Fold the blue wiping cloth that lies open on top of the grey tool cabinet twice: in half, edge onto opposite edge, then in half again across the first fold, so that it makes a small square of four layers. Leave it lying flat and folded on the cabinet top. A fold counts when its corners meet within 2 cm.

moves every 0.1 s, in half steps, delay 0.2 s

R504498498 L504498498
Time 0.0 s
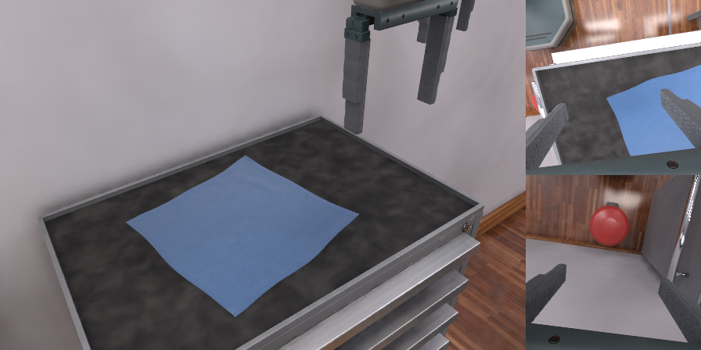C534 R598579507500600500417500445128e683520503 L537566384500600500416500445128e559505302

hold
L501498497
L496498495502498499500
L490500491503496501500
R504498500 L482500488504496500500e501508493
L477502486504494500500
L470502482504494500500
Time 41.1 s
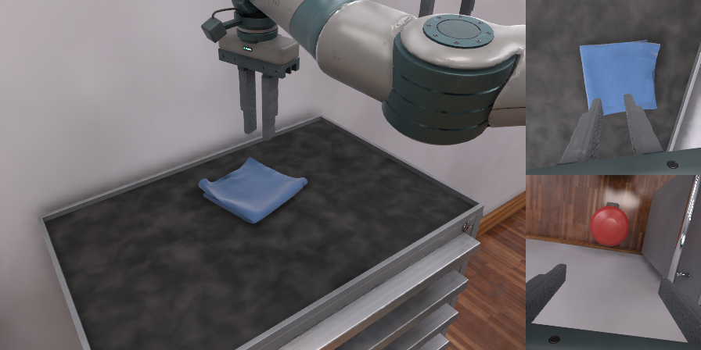C534 R598579507500600500417500445128e683519503 L489595417497600503422496562014e540541344

L477594442497508497500
L483592457497508497500
L491582474497508497500e502522505
L498568486497506499500
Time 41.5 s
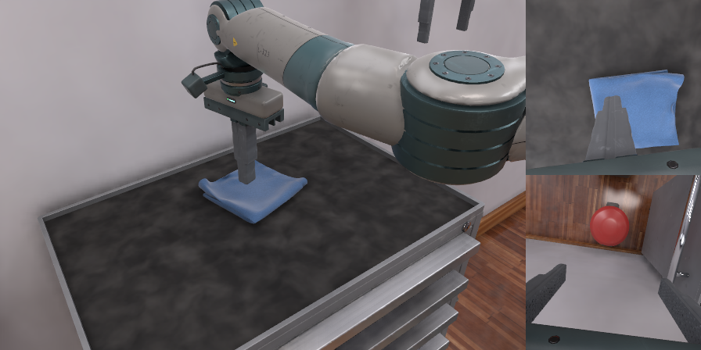C534 R598579507500600500417500445128e684519503 L484611406499600502424498565000e540546339

L501540493
L503518497
hold
hold
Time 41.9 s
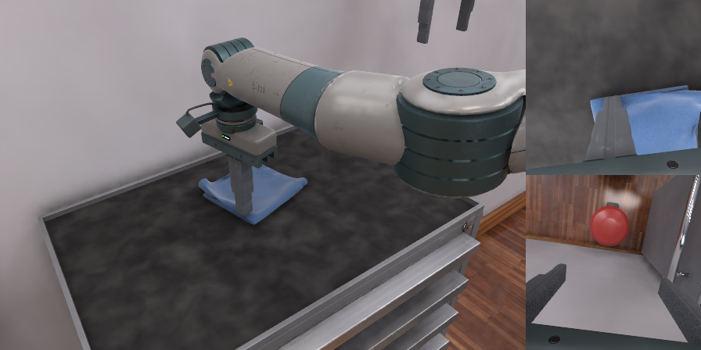C534 R598579507500600500417500445128e684519503 L483622403500600500426500567000e540548339

hold
hold
hold
hold
L502496499
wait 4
L504500500
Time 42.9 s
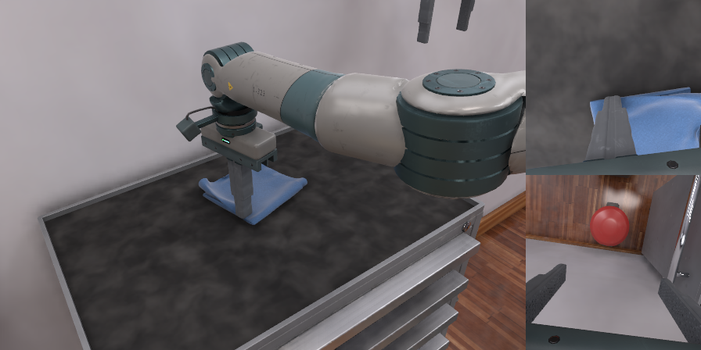C534 R598579507500600500417500445128e683519503 L483622403500600500426500567000e540548339

L504502500
hold
L502500499
L503500497
L507498495
L509498492
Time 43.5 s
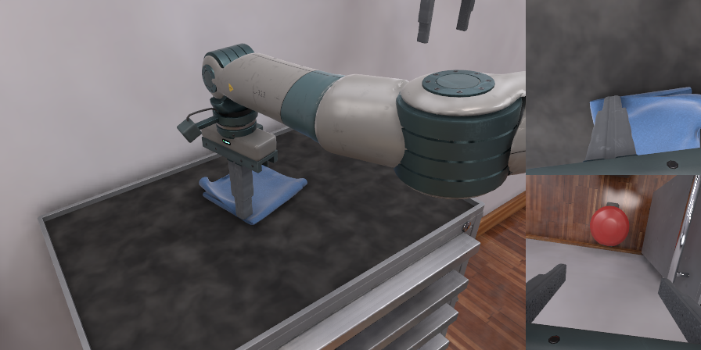C534 R598579507500600500417500445128e683519503 L483623403500600500426500567000e540548339

L510498489
L510500489
L510500489
L509498492
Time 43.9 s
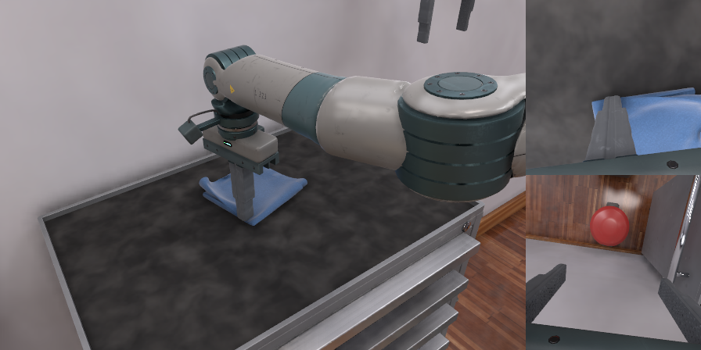C534 R598579507500600500417500445128e683519503 L484624402500600500426500567000e541548337

hold
hold
hold
hold
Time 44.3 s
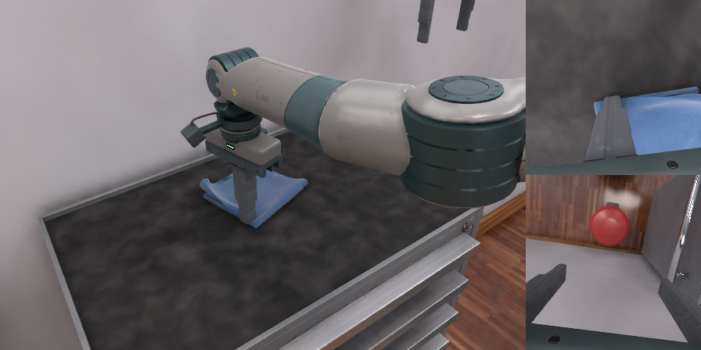C534 R598579507500600500417500445128e683519503 L485624401500600500426500567000e541548336

L502500499
L504504498
L504506498
hold
hold
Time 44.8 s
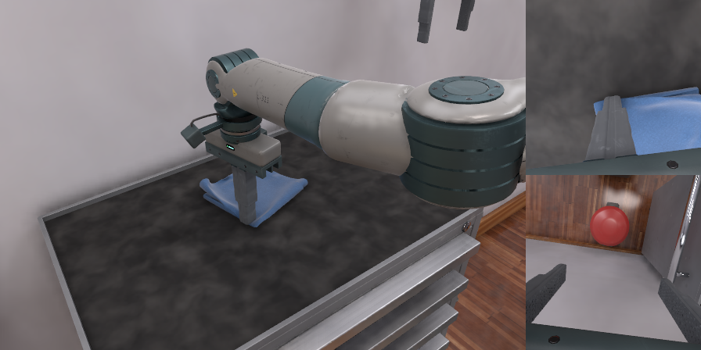C534 R598579507500600500417500445128e683519503 L485624401500600500426500567000e541548336

hold
L505504496
L507502495
L509502492
L510502489
L510502489
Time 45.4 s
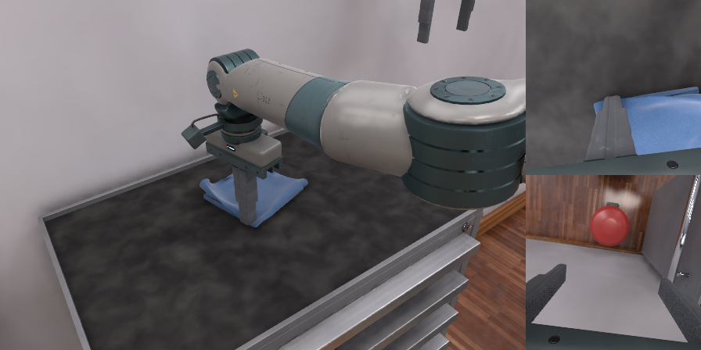C534 R598579507500600500417500445128e683519503 L485624400500600501426499567000e541548335

L509502490
L508502492
hold
hold
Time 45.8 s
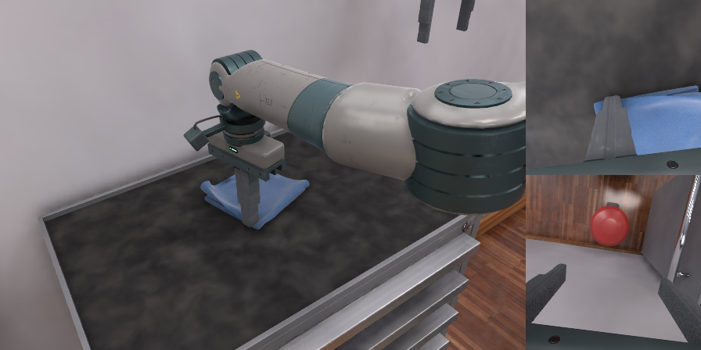C534 R598579507500600500417500445128e683519503 L486624399500600501426499567000e541548333

hold
L504488498
L504472498500502500516
L505440502
L510410509501500502529
L519392518501500502500
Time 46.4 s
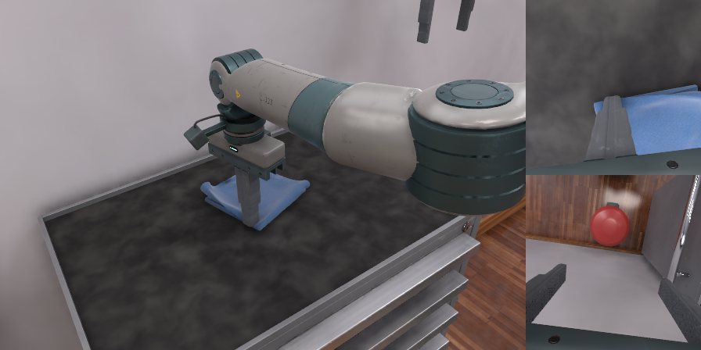C534 R598579507500600500417500445128e683519503 L486622399500600500426500568016e541547333

L525390528501500502516
L533398540501500502500
L539406550502500504503
Re491506495 L546414561e494472537
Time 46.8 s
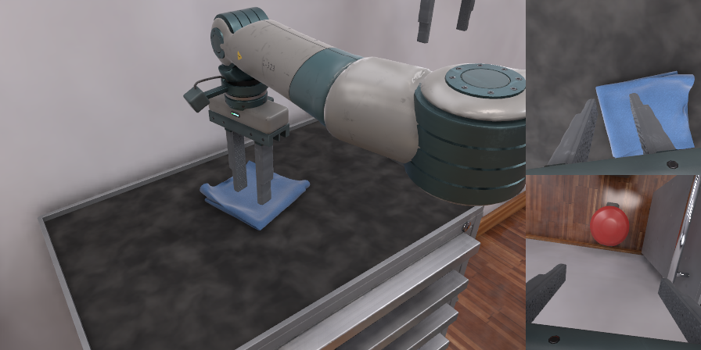C534 R598579507500600500417500445128e684519503 L488605402499600501427498568048e541543333

L552422569
L559430575503502501500
L559442575
L544460555503500501500
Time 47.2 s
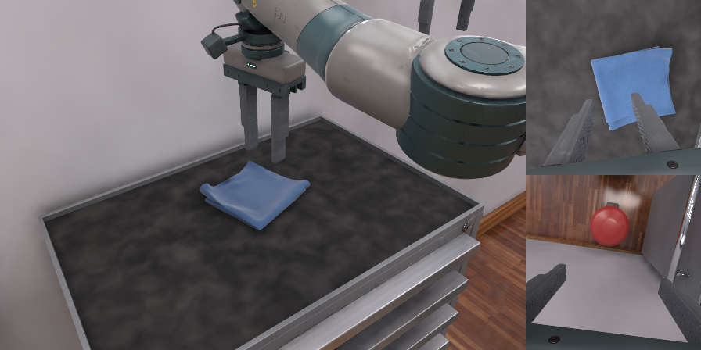C534 R598579507500600500417500445128e683519503 L495592412497600502427496568051e540538339

hold
hold
hold
L504496498
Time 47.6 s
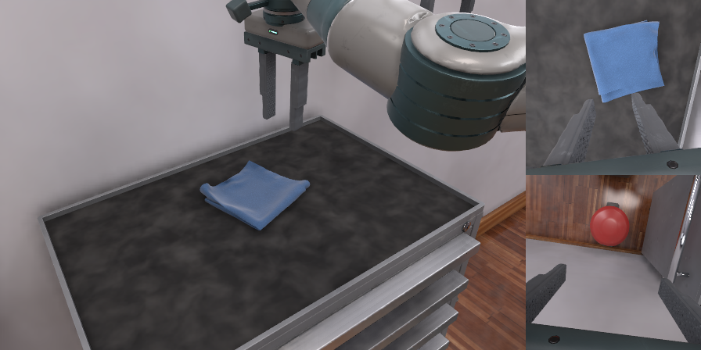C534 R598579507500600500417500445128e683519503 L502586421496600503427495568051e540537343

hold
hold
hold
hold
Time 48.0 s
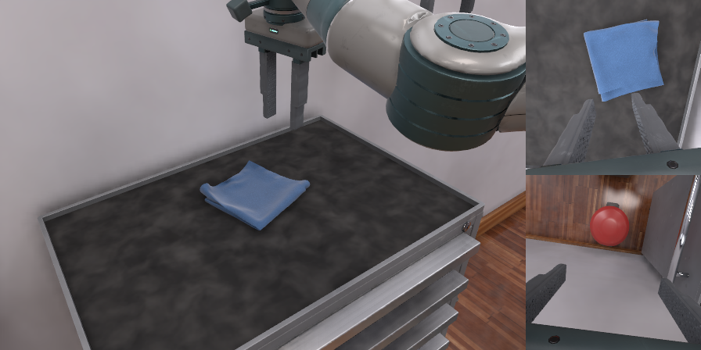C534 R598579507500600500417500445128e683519503 L502586421497600503427495568051e540537343

hold
hold
hold
hold
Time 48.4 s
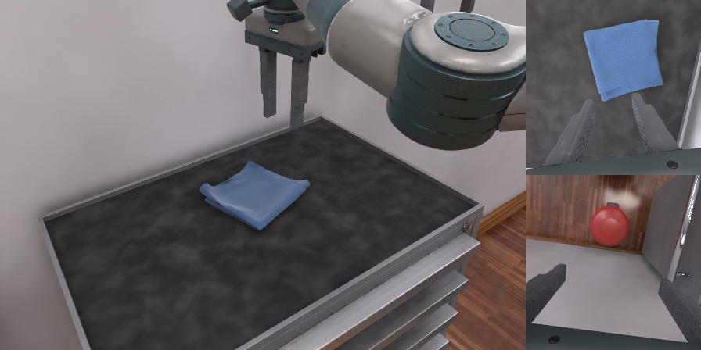C534 R598579507500600500417500445128e683519503 L502586421497600503427495568051e540537343

hold
hold
hold
hold
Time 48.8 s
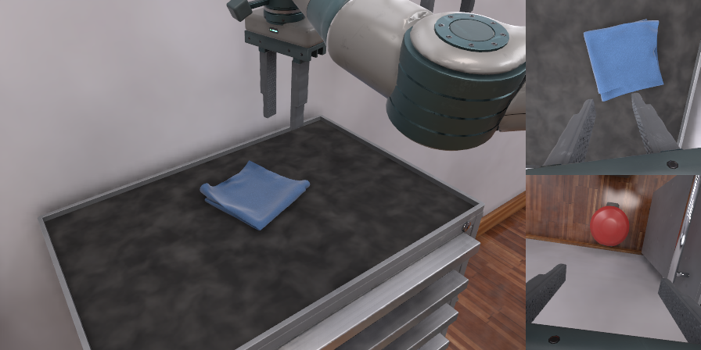C534 R598579507500600500417500445128e683519503 L502586421497600503427495568051e540537343

done
